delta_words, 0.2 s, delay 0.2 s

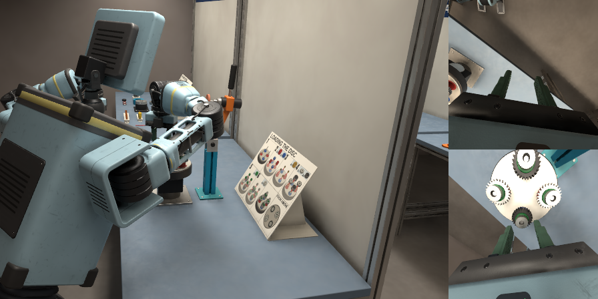R -213 476 1422, -1 100 1, 98 1 -22, 44. L -510 464 1589, 1 100 0, -66 1 75, 48. Base. Camera 719, 2 32 95, 100 -6 0

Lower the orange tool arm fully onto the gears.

R right 29 up 46 near 5 tipaway 14 ccw 4 tipleft 2 L right 0 B500500500
